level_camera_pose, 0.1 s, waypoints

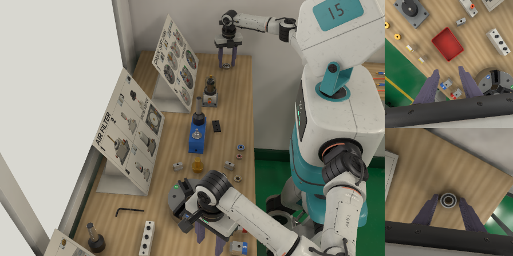R 167 1086 1574, 0 100 0, 98 0 20, 56. L 38 917 483, 0 100 0, -78 0 62, 50. Base. Camera 1105, -1 70 71, 100 1 0
R542771643500600500598500520056 L510729371500600500422500562050 B500500500

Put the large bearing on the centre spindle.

R542772643500600500598500521056 L510729371500600500423500564050
